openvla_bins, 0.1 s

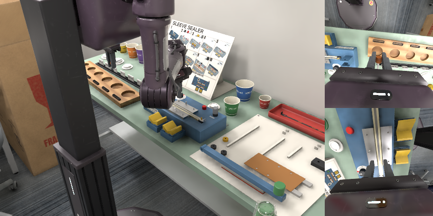R 55 -47 1361, 6 86 51, -77 37 -52, 26. L -223 -191 1465, 6 85 52, -64 -37 68, 17. Base. Camera 779, -6 -85 -52

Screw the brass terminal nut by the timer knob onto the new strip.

125 126 132 129 128 128 67 128 128 128 128 128 128 0 128 128 128
